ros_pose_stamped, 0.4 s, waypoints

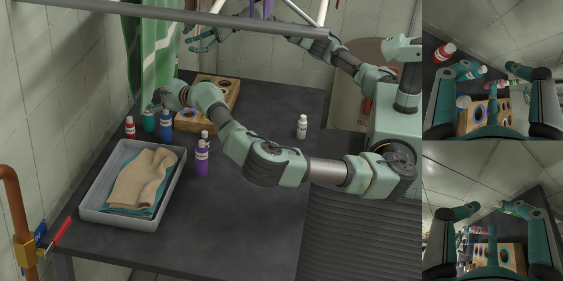R 733 -307 141, 84 46 -29, -26 -14 -96, 51, tips 0 -34 147, 29 16 147, -29 17 146. L 732 70 143, 80 -49 -34, 29 -18 94, 53, tips 0 34 146, 30 -17 146, -30 -17 147. Base. Camera 225 1485 1027, 19 -80 -57, -97 -25 3
right_pose: {position: {x: 0.7325, y: -0.3072, z: 0.1407}, orientation: {x: -0.690, y: 0.411, z: -0.303, w: 0.512}}
right_gripper: {position: 0.0513}
right_thumb: {thumb_x: 0.0000, thumb_y: -0.0337, thumb_z: 0.1466}
right_index: {index_x: 0.0288, index_y: 0.0164, index_z: 0.1466}
right_middle: {middle_x: -0.0295, middle_y: 0.0172, middle_z: 0.1464}
left_pose: {position: {x: 0.7323, y: 0.0701, z: 0.1425}, orientation: {x: 0.714, y: 0.402, z: 0.280, w: 0.500}}
left_gripper: {position: 0.0527}
left_thumb: {thumb_x: 0.0000, thumb_y: 0.0340, thumb_z: 0.1462}
left_index: {index_x: 0.0297, index_y: -0.0174, index_z: 0.1463}
left_middle: {middle_x: -0.0302, middle_y: -0.0170, middle_z: 0.1470}
base: {forward: 0.0000, left: 0.0000, turn_left: 0.000}

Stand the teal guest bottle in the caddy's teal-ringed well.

right_pose: {position: {x: 0.7325, y: -0.3072, z: 0.1408}, orientation: {x: -0.690, y: 0.411, z: -0.303, w: 0.512}}
right_gripper: {position: 0.0514}
right_thumb: {thumb_x: 0.0000, thumb_y: -0.0338, thumb_z: 0.1466}
right_index: {index_x: 0.0281, index_y: 0.0166, index_z: 0.1466}
right_middle: {middle_x: -0.0289, middle_y: 0.0167, middle_z: 0.1471}
left_pose: {position: {x: 0.7554, y: 0.0585, z: 0.1143}, orientation: {x: 0.714, y: 0.403, z: 0.280, w: 0.500}}
left_gripper: {position: 0.0530}
left_index: {index_x: 0.0294, index_y: -0.0174, index_z: 0.1463}
left_middle: {middle_x: -0.0301, middle_y: -0.0168, middle_z: 0.1470}
base: {forward: -0.0001, left: 0.0001, turn_left: 0.000}
